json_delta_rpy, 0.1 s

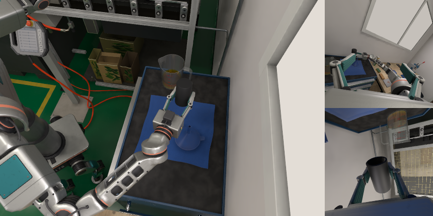R 679 -489 217, 85 52 -7, -52 85 -5, 58. L 353 -50 531, 20 -98 -7, -95 -21 25, 144. Camera 335 -862 949, 28 43 -86, 83 -56 -1

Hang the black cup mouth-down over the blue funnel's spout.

{"right": {"position": {"x": -4.0, "y": -18.5, "z": -6.7}, "rotation": {"roll": 0.1, "pitch": 0.9, "yaw": -1.8}, "grip": 0.33}}
